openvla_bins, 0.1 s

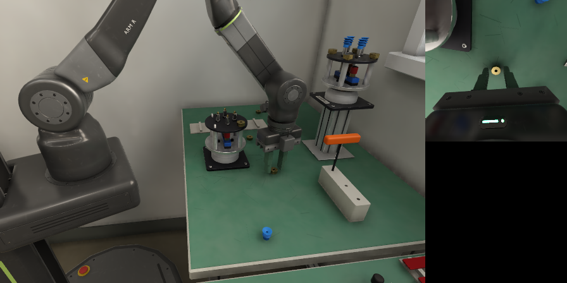R 175 70 696, 1 86 51, 93 -20 32, 34. Base. Camera 1259, -1 -86 -51

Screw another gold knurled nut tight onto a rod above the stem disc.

128 131 129 128 128 128 0 128 128 128
